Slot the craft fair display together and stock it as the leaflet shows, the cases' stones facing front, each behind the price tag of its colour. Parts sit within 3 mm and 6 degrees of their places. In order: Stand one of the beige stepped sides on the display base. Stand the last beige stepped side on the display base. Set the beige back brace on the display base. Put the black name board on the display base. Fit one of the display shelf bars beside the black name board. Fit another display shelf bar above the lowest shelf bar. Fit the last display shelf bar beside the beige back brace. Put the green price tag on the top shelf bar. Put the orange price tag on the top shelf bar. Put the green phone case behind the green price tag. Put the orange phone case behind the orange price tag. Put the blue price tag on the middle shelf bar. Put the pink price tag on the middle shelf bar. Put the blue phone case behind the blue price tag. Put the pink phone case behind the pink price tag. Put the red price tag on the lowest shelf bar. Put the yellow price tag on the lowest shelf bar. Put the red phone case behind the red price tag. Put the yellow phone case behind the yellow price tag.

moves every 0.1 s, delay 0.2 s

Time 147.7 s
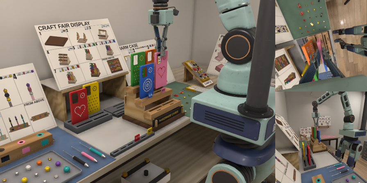C520 R526568565504600498574495432008e552459492

R500505500
hold
R500501499
hold
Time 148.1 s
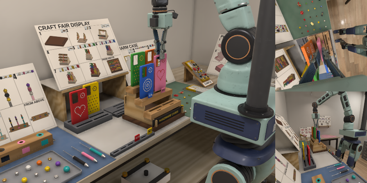C520 R526571565504600498574496432008e550460493

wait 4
R500501501
R501502501
R501504500
R500505500
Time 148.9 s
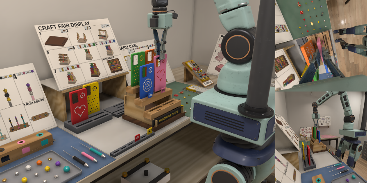C520 R526571565504600498574496432008e550460493

R500507500
R500508500
R501509499
R501509499
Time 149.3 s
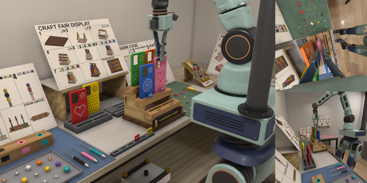C520 R526574565504600498574496432008e549461494

R501508499
R500507500
R500504500
hold
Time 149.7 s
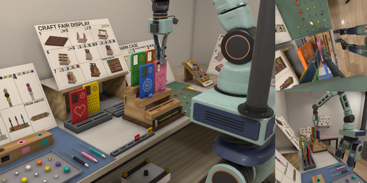C520 R526577565504600498574496432008e548462495

hold
R500502500500499500515
R500502500500499500513
R500501500500500500500
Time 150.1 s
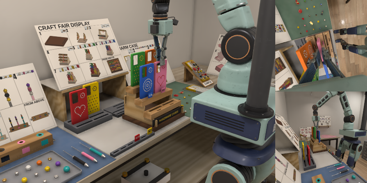C520 R526578565504600498574496433009e548462495

hold
R500492500
R500479500
R499472495
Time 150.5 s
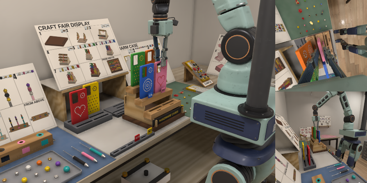C520 R526578565504600498574496433022e548462495

R497476485
R495487476
R495496469
R494505465500500500500
